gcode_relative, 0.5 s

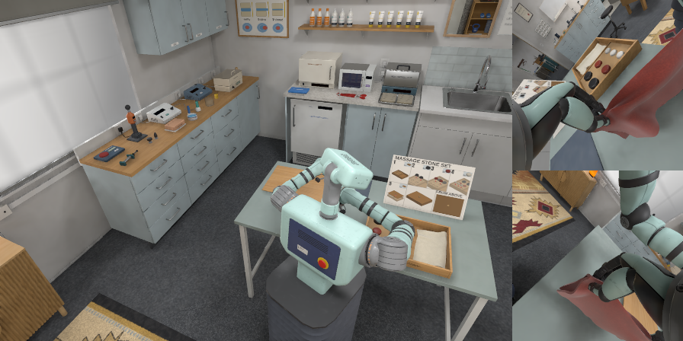R 328 190 152, 1 0 -100, -27 96 0, 2, tips 14 37 102, 17 51 106, 3 52 104. L 515 244 151, 0 0 -100, -27 96 0, 3, tips 13 -28 105, 18 -44 106, 3 -43 105. Base. Camera -720 -444 1296, 56 61 -57, 70 -71 -6

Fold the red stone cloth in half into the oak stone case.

T1 G91 G1 X0.2 Y-0.2 Z43.4 A0.0 B0.0 C0.0 S0.0
T2 G91 G1 X-0.4 Y-0.1 Z44.4 A0.0 B0.0 C0.0 S0.0
T2 M100 (thumb) 0.1 -1.0 -1.1
